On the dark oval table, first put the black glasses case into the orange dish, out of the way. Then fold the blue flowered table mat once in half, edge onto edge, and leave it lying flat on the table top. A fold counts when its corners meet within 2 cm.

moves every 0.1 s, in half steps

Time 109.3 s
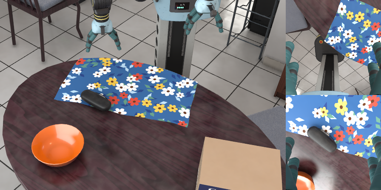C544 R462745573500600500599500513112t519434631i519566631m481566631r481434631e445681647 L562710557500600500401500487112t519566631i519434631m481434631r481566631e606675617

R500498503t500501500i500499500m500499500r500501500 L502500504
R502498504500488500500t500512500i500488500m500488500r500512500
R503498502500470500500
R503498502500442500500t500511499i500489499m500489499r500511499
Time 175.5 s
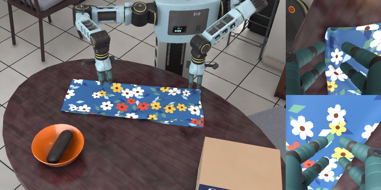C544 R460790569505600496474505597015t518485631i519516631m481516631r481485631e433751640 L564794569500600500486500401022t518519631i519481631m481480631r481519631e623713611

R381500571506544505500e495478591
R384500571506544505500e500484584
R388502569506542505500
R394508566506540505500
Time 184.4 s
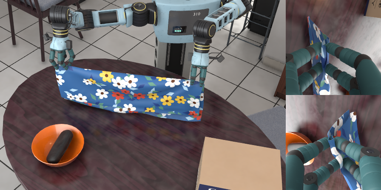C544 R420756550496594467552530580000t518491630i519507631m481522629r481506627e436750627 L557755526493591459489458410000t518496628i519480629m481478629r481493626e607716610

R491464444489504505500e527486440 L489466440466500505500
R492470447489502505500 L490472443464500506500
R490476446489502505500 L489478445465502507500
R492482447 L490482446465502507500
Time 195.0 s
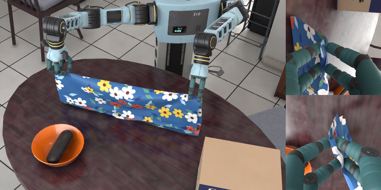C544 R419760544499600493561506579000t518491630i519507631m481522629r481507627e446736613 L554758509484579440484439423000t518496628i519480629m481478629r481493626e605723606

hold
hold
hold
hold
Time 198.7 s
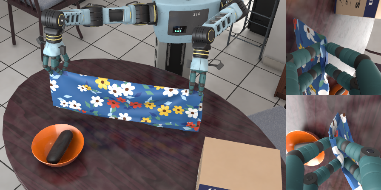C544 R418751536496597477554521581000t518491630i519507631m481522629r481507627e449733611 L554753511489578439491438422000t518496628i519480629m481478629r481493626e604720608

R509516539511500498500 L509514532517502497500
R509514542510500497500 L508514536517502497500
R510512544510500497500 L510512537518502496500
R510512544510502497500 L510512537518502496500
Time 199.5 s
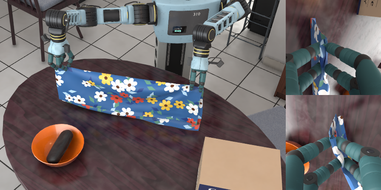C544 R420757550497599488556511582000t518491630i519507631m481522629r481507627e441739620 L557758522492589456488455412000t518496628i519480629m481478629r481493626e607719608

R505502516504500498500
R504500508
hold
hold
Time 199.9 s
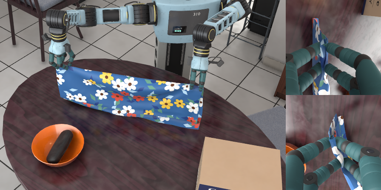C544 R421757551498599490556510582000t518491630i519507631m481522629r481507627e440740621 L557759524492591458487458410000t518496628i519480629m481478629r481493626e607719608

hold
hold
hold
hold
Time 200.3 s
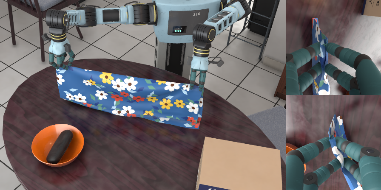C544 R420757551498599490556509582000t518491630i519507631m481522629r481507627e440740621 L557759524492591458487458410000t518496628i519480629m481478629r481493626e607719608

hold
hold
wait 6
R499498492497500500500 L500500493497500500500
R497498480 L499498484493500502500
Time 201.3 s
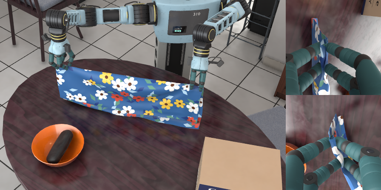C544 R420757551498599489556510582000t518491630i519507631m481522629r481507627e440740621 L557759523492590458487457411000t518496628i519480629m481478629r481493626e607719608

R496498472494500501500 L498500476489500502500
R496498468493500502500 L496500475488500503500
R497500473 L498504476489500502500
R498500476 L498504479492500501500
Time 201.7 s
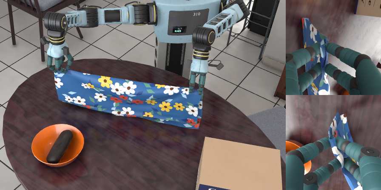C544 R419757545498599487556512582000t518491630i519507631m481522629r481507627e443738617 L556759518491588452488452413000t518496628i519480629m481478629r481493626e605721607

R497502480 L499508482492500501500
R499502482 L498510486
R499502487 L499506492494500501500
hold
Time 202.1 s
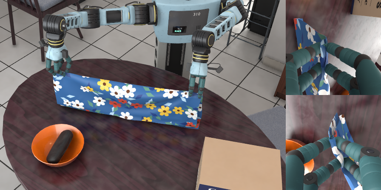C544 R419758542497599487556512582000t518491630i519507631m481522629r481507627e445737614 L555761515491586450488449415000t518496628i519480629m481478629r481493626e604723606

hold
R502498504 L503498502
hold
hold
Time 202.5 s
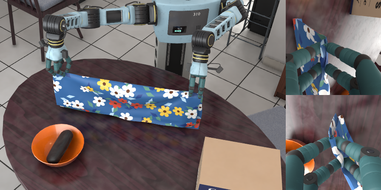C544 R419758542497599487556513582000t518491630i519507631m481522629r481507627e445737614 L555761515491586449488449415000t518496628i519480629m481478629r481493626e604723606

hold
hold
hold
hold
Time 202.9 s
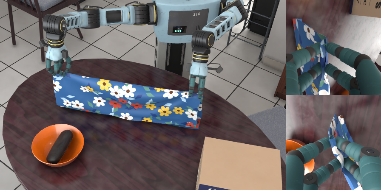C544 R419758542497599486556513582000t518491630i519507631m481522629r481507627e445737614 L555761515491586449488449415000t518496628i519480629m481478629r481493626e604723606

hold
hold
R503498502500498500500
hold
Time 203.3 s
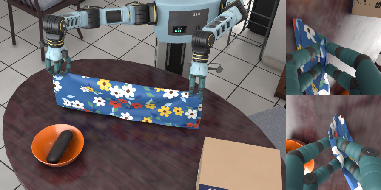C544 R419758542497599487555513582000t518491630i519507631m481522629r481507627e445737614 L555761515491586449488449415000t518496628i519480629m481478629r481493626e604723606

hold
hold
hold
hold
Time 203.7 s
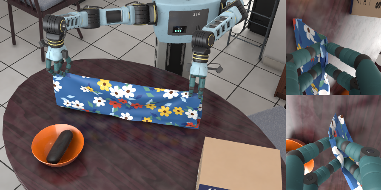C544 R419758542497599487555513583000t518491630i519507631m481522629r481507627e445737614 L555761515491586449488449415000t518496628i519480629m481478629r481493626e604723606

hold
hold
hold
hold
hold
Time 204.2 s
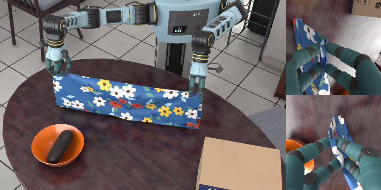C544 R419758542497599487555513583000t518491630i519507631m481522629r481507627e445737614 L555761515491586449488449415000t518496628i519480629m481478629r481493626e604723606

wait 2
R509496504500500503500 L510500503502500504500
R518494503501500506500 L518500503505500506500
R520494503 L520500503
R519494501 L521500505
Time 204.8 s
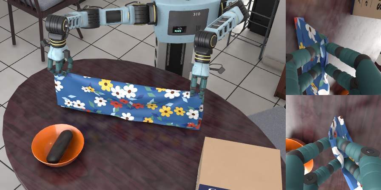C544 R420758542496599487555513583000t518491630i519507631m481522629r481507627e445737615 L557761515489586451489450414000t518496628i519480629m481478629r481493626e606723606

R515496506500498503500 L520506517503498502500
R513496512499496504500 L518514530505496504500
R517490507497492508500 L521526543508492506500
R522482494493488512500 L527538552512488511500
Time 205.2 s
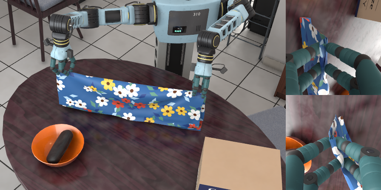C544 R423757543493599487553515584000t518491630i519507631m481522629r481507627e443738616 L560763519488587453492452413000t518496628i519480629m481478629r481493626e612719607

R530466472493482517500 L533548556514484515500
R539452454491478523500e526470475 L537556557515480521500
R546440444489474525500 L541560560512476524500
R551436441488472526500 L538562563508474526500
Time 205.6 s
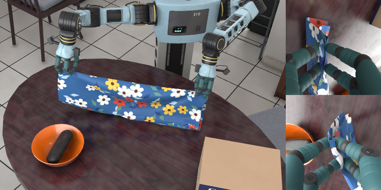C544 R428751536484597481541524588000t518491630i519507631m481522629r481507627e446735613 L565772527484589457506457410000t518496628i519480629m481478629r481493626e624716609

R551440448489474525500 L531556562504476525500
R549448457491476523500 L523550557502480521500e543478526
R539460467493482517500 L515538543501484518500
R529470477495486514500 L511526533501488513500
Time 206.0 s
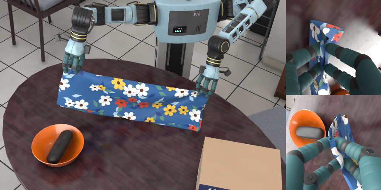C544 R435742528475593473525533591000t519491630i519507631m481522629r481507627e452730609 L569781536478587455523460411000t518496628i519480629m481478629r481493626e632711614

L505516521
L505506511
R504496501 L504502505502500501500
hold
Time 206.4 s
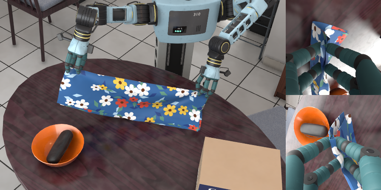C544 R437740526473592471520534592000t519491630i519507631m481522629r481507627e453729608 L569783538477586455527461412000t518496628i519480629m481478629r481493626e634710615

hold
hold
L500498503
hold
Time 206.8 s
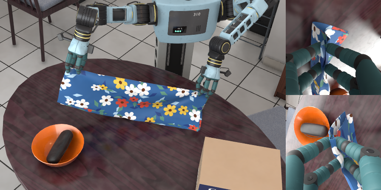C544 R437740526473592471520535592000t519491630i519507631m481522629r481507627e453729608 L570783538476586455526462412000t518496628i519480629m481478629r481493626e634711615

L499498502
hold
L500498500
hold
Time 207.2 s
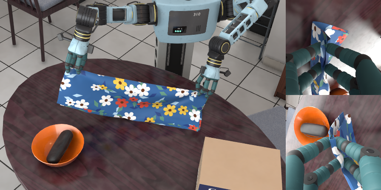C544 R437740526473592471520535592000t519491630i519507631m481522629r481507627e453729608 L569783538476586455526462412000t518496628i519480629m481478629r481493626e634711615

hold
hold
hold
hold
R499510514503502500500 L501508513
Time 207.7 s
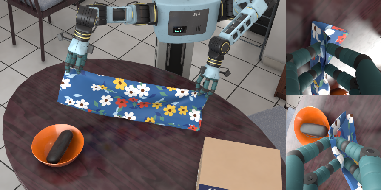C544 R437740526473592471520535592000t519491630i519507631m481522629r481507627e453729608 L569783538476586455526462412000t518496628i519480629m481478629r481493626e634711615

R498522526504502501500 L498518523
R494532538506504499500 L496528532498502499500
R494538542507504500500 L496532536500502497500
R494540545508504499500 L497534538
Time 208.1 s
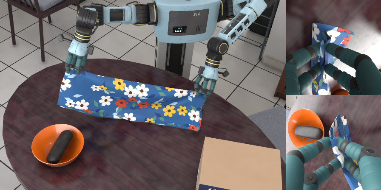C544 R436745531472593474522532592000t519491630i519507631m481522629r481507627e449732611 L569787542477586455526461412000t518496628i519480629m481478629r481493626e633709616

R496542546508504499500 L497534538501502498500
R496542546508504499500 L500536537
R494542545510504497500 L498534536501502498500e496498499
R494540545510504497500 L498532536501502498500e501504496
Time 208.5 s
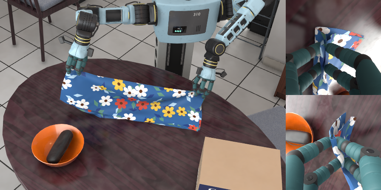C544 R435752538472594479524528593000t519491630i519507631m481522629r481507627e444737617 L568792548477587455524461411000t518496628i519480629m481478629r481493626e631708617

R494540545510504497500 L498532536501502498500e507510490
R494542545508504499500 L498532536501502498500e511516488
R494542545508506499500 L498532533500504497500e512518487
R495542544507506498500 L498532533e512522487
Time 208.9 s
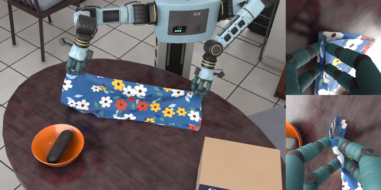C544 R434759545472595484527523593000t519491630i519507631m481522629r481507627e440741622 L567798553478587456523461411000t518496628i519480629m481478629r481493626e633709616

R495538541507504498500 L498528530e505516489
R498526530 L499520522501502498500
R500512517504502498500r500532467 L501510513
hold
